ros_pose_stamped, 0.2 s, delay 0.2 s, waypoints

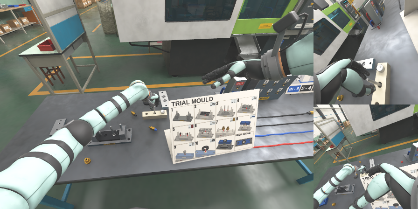R 428 -102 417, -18 86 -48, 92 -3 -40, 81, tips 13 -10 103, 18 89 104, 3 89 105. L 647 83 87, 0 1 -100, -87 50 0, 26, tips 13 -20 104, 18 -59 106, 3 -59 105. Base. Camera 126 8 611, 72 8 -69, 10 -99 -1
right_pose: {position: {x: 0.4282, y: -0.1021, z: 0.4168}, orientation: {x: -0.684, y: -0.523, z: -0.219, w: 0.459}}
right_gripper: {position: 0.0806}
right_thumb: {thumb_x: 0.0126, thumb_y: -0.0103, thumb_z: 0.1033}
right_index: {index_x: 0.0178, index_y: 0.0890, index_z: 0.1043}
right_middle: {middle_x: 0.0034, middle_y: 0.0895, middle_z: 0.1053}
left_pose: {position: {x: 0.6471, y: 0.0830, z: 0.0866}, orientation: {x: -0.501, y: 0.865, z: 0.003, w: 0.001}}
left_gripper: {position: 0.0259}
left_thumb: {thumb_x: 0.0131, thumb_y: -0.0200, thumb_z: 0.1044}
left_index: {index_x: 0.0178, index_y: -0.0586, index_z: 0.1057}
left_middle: {middle_x: 0.0032, middle_y: -0.0585, middle_z: 0.1050}
base: {forward: 0.0000, left: 0.0000, turn_left: 0.000}

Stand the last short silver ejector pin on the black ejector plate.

right_pose: {position: {x: 0.4282, y: -0.1026, z: 0.4167}, orientation: {x: -0.684, y: -0.523, z: -0.220, w: 0.459}}
left_pose: {position: {x: 0.6464, y: 0.0831, z: 0.0859}, orientation: {x: -0.504, y: 0.864, z: 0.001, w: 0.003}}
left_gripper: {position: 0.0274}
left_thumb: {thumb_x: 0.0131, thumb_y: -0.0201, thumb_z: 0.1044}
left_middle: {middle_x: 0.0038, middle_y: -0.0594, middle_z: 0.1046}
base: {forward: 0.0001, left: -0.0006, turn_left: 0.001}
